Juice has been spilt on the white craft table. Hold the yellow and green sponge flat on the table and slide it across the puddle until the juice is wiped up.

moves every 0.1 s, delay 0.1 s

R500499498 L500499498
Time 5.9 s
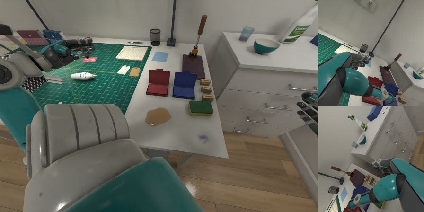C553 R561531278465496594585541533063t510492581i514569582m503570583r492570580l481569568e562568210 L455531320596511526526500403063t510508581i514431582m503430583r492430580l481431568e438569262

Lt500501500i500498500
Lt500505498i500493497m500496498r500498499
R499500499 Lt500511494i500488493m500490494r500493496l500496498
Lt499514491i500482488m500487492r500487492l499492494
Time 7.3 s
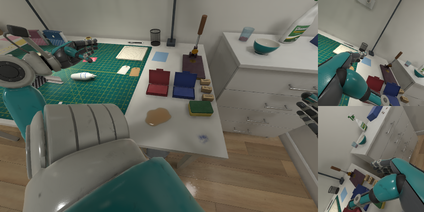C553 R561531278465496594585541533063t510492581i514569582m503570583r492570580l481569568e562568210 L459534324596515524524500403063t510521573i513418576m503417575r492417572l481420558e439570264

L538524525500505511500
L541524522499505511500
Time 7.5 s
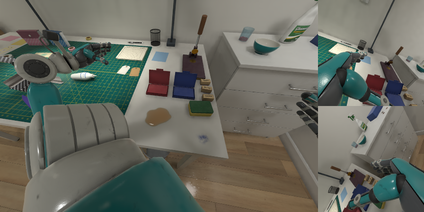C553 R561531278465496594585541533063t510492581i514569582m503570583r492570580l481569568e562568210 L466539329596521520520502402063t510521574i514418576m503417575r492417572l481420558e440571267

L542524518499505511500
L544523514500505511500
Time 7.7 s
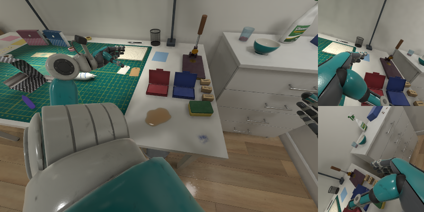C553 R561531278465496594585541533063t510492581i514569582m503570583r492570580l481569568e562568210 L475545334594529516516502401063t510521574i514418576m503417575r492417572l481420558e441571270

L546523510500505511500
L547522505500505511500
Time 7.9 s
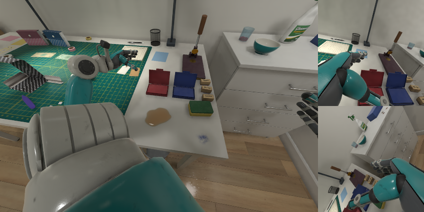C553 R561531278465496594585541533063t510492581i514569582m503570583r492570580l481569568e562568210 L484550338592537513512503401063t510521574i514418576m503417575r492417572l481420558e442571274

L548521501499505511500
L548520496499505511500
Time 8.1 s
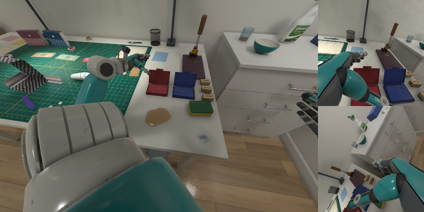C553 R561531278465496594585541533063t510492581i514569582m503570583r492570580l481569568e562568210 L494556339589544509508504400063t510521574i514418576m503417575r492417572l481420558e444571278

L548519492500505511500
L548518487500505511500
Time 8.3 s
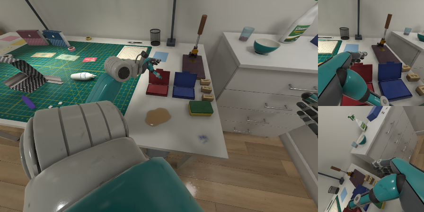C553 R561531278465496594585541533063t510492581i514569582m503570583r492570580l481569568e562568209 L504560339585552505504503400063t510521574i514418576m503417575r492417572l481420558e446571282

L548517482499505512500
L546516477499505512500
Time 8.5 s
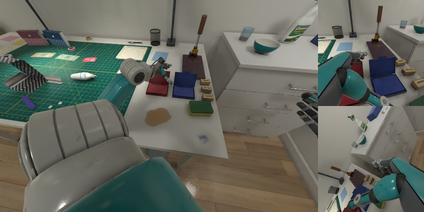C553 R561531278465496594585541533063t510492581i514569582m503570583r492570580l481569568e562568209 L515565337581558502500504400063t510521574i514418576m503417575r492417572l481420558e450571287

L543514472500506511500
L540512469500506511500
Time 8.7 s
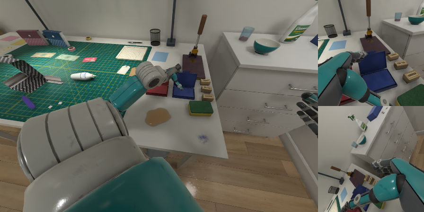C553 R561531278465496594585541533063t510492581i514569582m503570583r492570580l481569568e562568209 L525568332576565499497503400063t510521574i514418576m503417575r492417572l481420558e456572291

L534509470499505510500
L526507473499504508500
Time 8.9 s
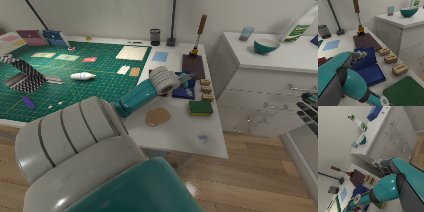C553 R561531278465496594585541533063t510492581i514569582m503570583r492570580l481569568e561568209 L533571326570571496492502400063t510521574i514418576m503417575r492417572l481420558e463573293

L517505479499503506500
L510502486500502504500
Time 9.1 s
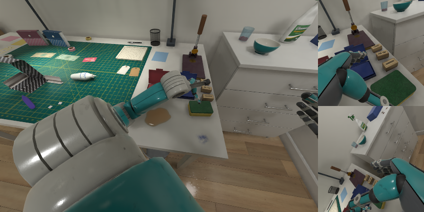C553 R559531279464496593585541534063t510492581i514569582m503570583r492570580l481569568e561569210 L537574321565576494490501400063t510521574i514418576m503417575r492417572l481420558e467575294

L504500493
hold
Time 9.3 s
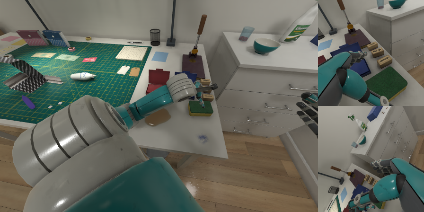C553 R559531279464496593585541534063t510492581i514569582m503570583r492570580l481569568e561569210 L540575318563578493489500401063t510521574i514418576m503417575r492417572l481420558e470575294

hold
hold
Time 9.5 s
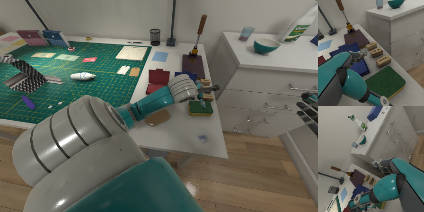C553 R559531279464496593585541534063t510492581i514569582m503570583r492570580l481569568e561569210 L540575318562578493489500401063t510521574i514418576m503417575r492417572l481420558e471575294

hold
hold
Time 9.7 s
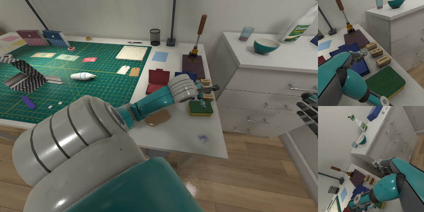C553 R561531278465496594585541533063t510492581i514569582m503570583r492570580l481569568e561568210 L542574317562578493488500401063t510521574i514418576m503417575r492417572l481420558e472575294

L499499498
hold
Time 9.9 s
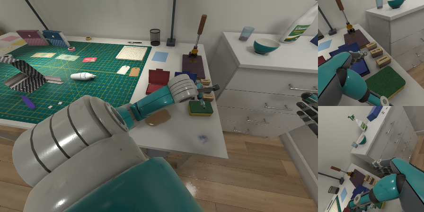C553 R559531279464496593585541534063t510492581i514569582m503570583r492570580l481569568e561569210 L540575318562578493488500401063t510521574i514418576m503417575r492417572l481420558e470575294

hold
hold
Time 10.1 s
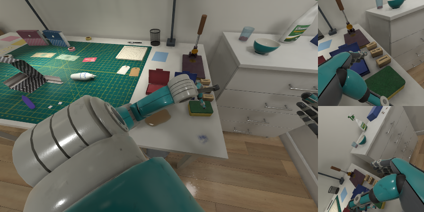C553 R559531279464496593585541534063t510492581i514569582m503570583r492570580l481569568e561569210 L540575318562578493489500401063t510521574i514418576m503417575r492417572l481420558e470575294

L499512505500501500500
L499524510
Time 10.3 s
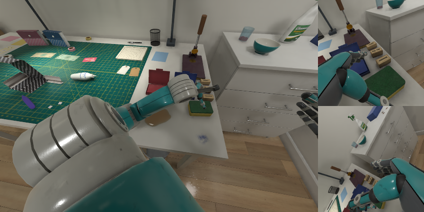C553 R559531279464496593585541534063t510492581i514569582m503570583r492570580l481569568e561569210 L540575318562578493489500401063t510521574i514418576m503417575r492417572l481420558e470575294

L501528507
L505527502
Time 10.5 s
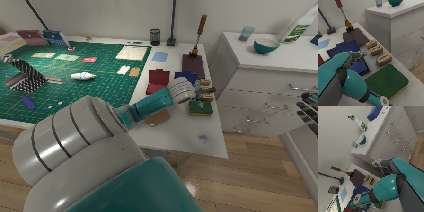C553 R559531279464496593585541534063t510492581i514569582m503570583r492570580l481569568e561569210 L540580320562578492488500401063t510521574i514418576m503417575r492417572l481420558e468576293

L507526499500500500500
L508524498
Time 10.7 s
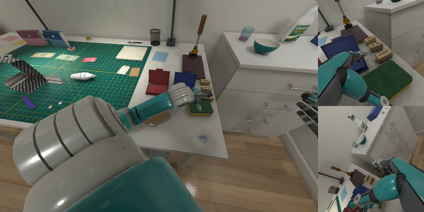C553 R561531278465496594585541533063t510492581i514569582m503570583r492570580l481569568e561568209 L542585320562578492487500401063t510521574i514418576m503417575r492417572l481420558e470577290

L506518498
L504513498
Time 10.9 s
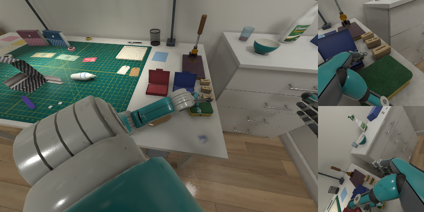C553 R559531279464496593585541534063t510492581i514569582m503570583r492570580l481569568e561569210 L543591321562578492487500401063t510521574i514418576m503417575r492417572l481420558e469579289

L502506499
L501501499
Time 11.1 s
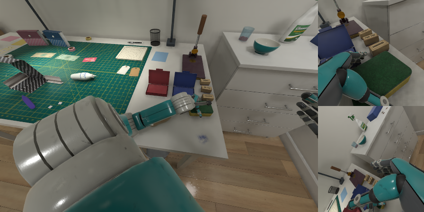C553 R559531279464496593585541534063t510492581i514569582m503570583r492570580l481569568e561569210 L543594320562578492487500401063t510521574i514418576m503417575r492417572l481420558e470579288

hold
hold
